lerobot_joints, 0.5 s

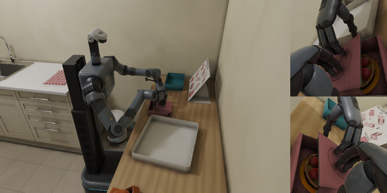R joints 29 31 -48 121 39 -65 8, 476 56 934, 6 12 -99, 48 87 14, 55, tips 17 11 123, 27 83 125, 6 82 124, -16 81 121. L joints 6 54 -14 126 74 -64 -25, 483 175 932, 7 -12 -99, -45 88 -14, 53, tips 17 -13 124, 27 -83 125, 6 -82 125, -16 -82 121. Torso joints 683. Base. Camera 550 -1271 1851, -11 84 -53, 99 12 -3
{"right_j1.pos": 28.7, "right_j2.pos": 31.5, "right_j3.pos": -48.0, "right_j4.pos": 121.1, "right_j5.pos": 39.3, "right_j6.pos": -64.8, "right_j7.pos": 8.3, "right_grip.pos": 57, "right_thumb_x.pos": 16.9, "right_thumb_y.pos": 10.9, "right_thumb_z.pos": 123.3, "right_index_x.pos": 26.8, "right_index_y.pos": 82.8, "right_index_z.pos": 124.7, "right_middle_x.pos": 5.6, "right_middle_y.pos": 82.1, "right_middle_z.pos": 124.3, "right_ring_x.pos": -15.6, "right_ring_y.pos": 81.0, "right_ring_z.pos": 120.7, "left_j1.pos": 5.6, "left_j2.pos": 53.8, "left_j3.pos": -14.1, "left_j4.pos": 126.4, "left_j5.pos": 74.2, "left_j6.pos": -63.5, "left_j7.pos": -25.0, "left_grip.pos": 56, "left_thumb_x.pos": 17.1, "left_thumb_y.pos": -12.5, "left_thumb_z.pos": 123.6, "left_index_x.pos": 26.8, "left_index_y.pos": -82.8, "left_index_z.pos": 124.9, "left_middle_x.pos": 5.6, "left_middle_y.pos": -82.2, "left_middle_z.pos": 124.5, "left_ring_x.pos": -15.8, "left_ring_y.pos": -82.3, "left_ring_z.pos": 121.1, "t1.pos": 683.4, "forward.pos": 0.0, "left.pos": 0.0, "turn_left.pos": 0.0}

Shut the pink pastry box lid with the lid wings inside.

{"right_j1.pos": 31.6, "right_j2.pos": 30.2, "right_j3.pos": -50.1, "right_j4.pos": 119.8, "right_j5.pos": 39.7, "right_j6.pos": -70.7, "right_j7.pos": 10.5, "right_grip.pos": 56, "right_thumb_x.pos": 17.1, "right_thumb_y.pos": 11.2, "right_thumb_z.pos": 123.3, "right_index_x.pos": 26.8, "right_index_y.pos": 81.7, "right_index_z.pos": 124.7, "right_middle_x.pos": 5.6, "right_middle_y.pos": 82.6, "right_middle_z.pos": 124.3, "right_ring_x.pos": -16.2, "right_ring_y.pos": 81.9, "right_ring_z.pos": 120.7, "left_j1.pos": 8.2, "left_j2.pos": 55.1, "left_j3.pos": -17.8, "left_j4.pos": 127.2, "left_j5.pos": 70.4, "left_j6.pos": -67.1, "left_j7.pos": -20.4, "left_grip.pos": 56, "left_thumb_x.pos": 16.8, "left_thumb_y.pos": -11.9, "left_thumb_z.pos": 123.6, "left_index_x.pos": 26.9, "left_index_y.pos": -80.6, "left_index_z.pos": 124.4, "left_middle_x.pos": 5.6, "left_middle_y.pos": -82.2, "left_middle_z.pos": 124.6, "left_ring_x.pos": -15.9, "left_ring_y.pos": -82.1, "left_ring_z.pos": 121.1, "t1.pos": 683.3, "forward.pos": -0.1, "left.pos": 0.0, "turn_left.pos": 0.0}
